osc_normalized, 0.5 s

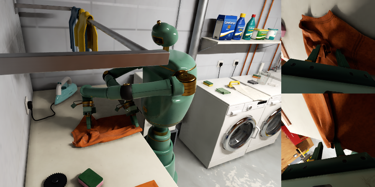R 252 89 930, -10 65 -75, -3 -76 -65, 35. L 525 12 932, 6 49 -87, -27 -83 -49, 51. Base. Camera 686 967 1638, -41 -80 -44, -91 41 9

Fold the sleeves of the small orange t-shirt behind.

[0.007, -0.113, 0.116, -0.105, 0.002, 0.006, 0.30, 0.000, -0.029, 0.114, -0.179, -0.023, 0.016, 0.02, 0.000, 0.000, 0.000]
